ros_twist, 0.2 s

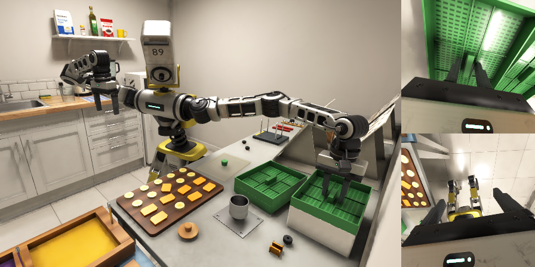R 281 -111 261, 0 0 -100, 0 -100 0, 110. L 151 752 100, 0 0 -100, -18 -98 0, 34. Base. Camera 809 716 486, -78 -51 -35, -55 83 0

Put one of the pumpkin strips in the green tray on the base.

right_twist: {linear: {x: 0.000, y: 0.000, z: 0.000}, angular: {x: 0.00, y: 0.00, z: 0.00}}
right_gripper: {position: 0.110}
left_twist: {linear: {x: 0.000, y: 0.001, z: 0.023}, angular: {x: 0.00, y: 0.00, z: 0.00}}
left_gripper: {position: 0.034}
cmd_vel: {linear: {x: 0.000, y: 0.000}, angular: {z: 0.00}}
